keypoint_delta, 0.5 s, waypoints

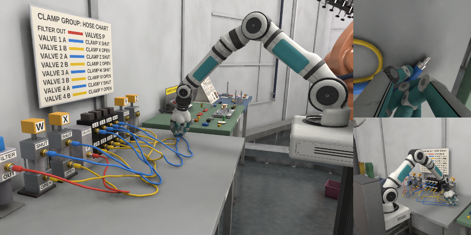R 11 374 1311, -12 94 32, 86 -7 50, 20, tips 0 -11 149, -20 6 93, 17 23 146, -2 14 148, 13 4 124. Base. Camera 393, 0 22 98, 100 -1 0

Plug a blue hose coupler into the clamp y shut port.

R501503501496501498504500502t500490500i500500500m500500500r491496499l500501498 B500500500
